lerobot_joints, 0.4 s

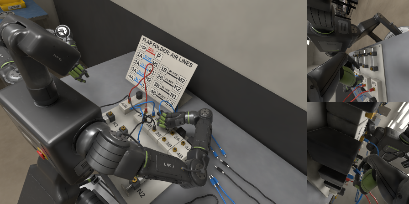R joints 42 40 -44 75 129 -100 -172, 425 -133 81, 14 94 -31, -99 14 0, 2, tips 18 34 106, 18 57 108, 6 45 63, -10 43 56, -22 42 51. L joints 90 87 -83 122 -38 82 52, 292 237 211, 31 -53 -79, 86 50 0, 13, tips 15 -27 124, 15 -67 125, 6 -44 74, -10 -41 66, -21 -39 60. Torso joints 417. Base. Camera -120 -462 826, 58 40 -71, 61 -79 6
{"right_j1.pos": 42.4, "right_j2.pos": 40.1, "right_j3.pos": -44.1, "right_j4.pos": 74.8, "right_j5.pos": 129.4, "right_j6.pos": -99.7, "right_j7.pos": -171.6, "right_grip.pos": 3, "right_thumb_x.pos": 17.7, "right_thumb_y.pos": 33.9, "right_thumb_z.pos": 106.2, "right_index_x.pos": 18.3, "right_index_y.pos": 57.3, "right_index_z.pos": 108.2, "right_middle_x.pos": 6.5, "right_middle_y.pos": 45.4, "right_middle_z.pos": 62.9, "right_ring_x.pos": -10.3, "right_ring_y.pos": 42.9, "right_ring_z.pos": 55.6, "right_little_x.pos": -22.4, "right_little_y.pos": 41.6, "right_little_z.pos": 50.5, "left_j1.pos": 89.5, "left_j2.pos": 86.7, "left_j3.pos": -83.1, "left_j4.pos": 122.2, "left_j5.pos": -37.6, "left_j6.pos": 82.0, "left_j7.pos": 51.6, "left_grip.pos": 13, "left_thumb_x.pos": 14.6, "left_thumb_y.pos": -27.4, "left_thumb_z.pos": 124.1, "left_index_x.pos": 15.0, "left_index_y.pos": -66.6, "left_index_z.pos": 125.2, "left_middle_x.pos": 6.2, "left_middle_y.pos": -43.6, "left_middle_z.pos": 74.1, "left_ring_x.pos": -10.0, "left_ring_y.pos": -40.6, "left_ring_z.pos": 66.5, "left_little_x.pos": -20.9, "left_little_y.pos": -38.8, "left_little_z.pos": 59.8, "t1.pos": 416.9, "forward.pos": 0.0, "left.pos": 0.0, "turn_left.pos": 0.0}

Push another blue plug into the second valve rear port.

{"right_j1.pos": 42.0, "right_j2.pos": 39.8, "right_j3.pos": -44.1, "right_j4.pos": 73.9, "right_j5.pos": 128.9, "right_j6.pos": -99.9, "right_j7.pos": -172.6, "right_grip.pos": 0, "right_thumb_x.pos": 18.2, "right_thumb_y.pos": 40.9, "right_thumb_z.pos": 103.3, "right_index_x.pos": 19.5, "right_index_y.pos": 49.9, "right_index_z.pos": 103.7, "right_middle_x.pos": 6.5, "right_middle_y.pos": 45.4, "right_middle_z.pos": 63.0, "right_ring_x.pos": -10.7, "right_ring_y.pos": 43.3, "right_ring_z.pos": 55.8, "right_little_x.pos": -22.0, "right_little_y.pos": 41.6, "right_little_z.pos": 50.6, "left_j1.pos": 89.5, "left_j2.pos": 86.7, "left_j3.pos": -83.1, "left_j4.pos": 122.2, "left_j5.pos": -37.6, "left_j6.pos": 82.0, "left_j7.pos": 51.6, "left_grip.pos": 13, "left_thumb_x.pos": 14.3, "left_thumb_y.pos": -27.5, "left_thumb_z.pos": 124.4, "left_index_x.pos": 15.1, "left_index_y.pos": -66.5, "left_index_z.pos": 125.4, "left_middle_x.pos": 6.1, "left_middle_y.pos": -43.8, "left_middle_z.pos": 74.4, "left_ring_x.pos": -10.0, "left_ring_y.pos": -40.7, "left_ring_z.pos": 65.9, "left_little_x.pos": -20.7, "left_little_y.pos": -38.7, "left_little_z.pos": 59.8, "t1.pos": 416.9, "forward.pos": 0.0, "left.pos": -0.1, "turn_left.pos": 0.0}
